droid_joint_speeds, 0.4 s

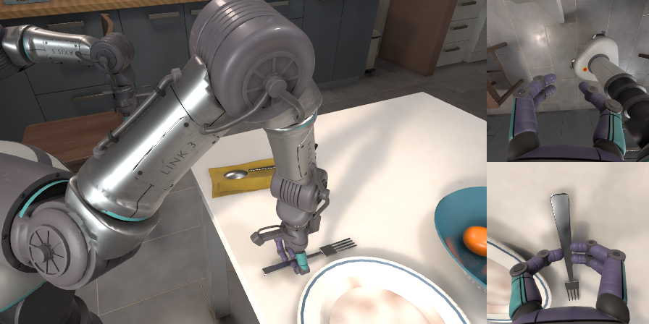R joints 154 32 -31 123 -32 -21 -57, 217 -359 760, 0 0 -100, 71 71 0, 6, tips 0 -10 84, 8 8 84, -8 8 84. L joints 112 17 78 92 111 85 -72, 330 24 867, 0 0 -100, -82 -58 0, 26, tips 0 19 96, 8 -18 96, -8 -19 96. Torso joints 183. Camera -131 -426 1220, 75 32 -58, 38 -92 -2

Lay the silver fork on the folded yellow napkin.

[0.28, -0.11, 0.00, 0.02, 0.08, -0.28, -0.02, 1.00, 0.000, 0.000, -0.002, 0.000, -0.004, 0.000, 0.000, -0.005, 0.000, 0.00, 0.00, 0.00, 0.00, 0.00, 0.00, 0.00, 0.69, 0.000, 0.000, 0.000, 0.000, 0.000, 0.000, 0.000, 0.000, 0.000, 0.000]
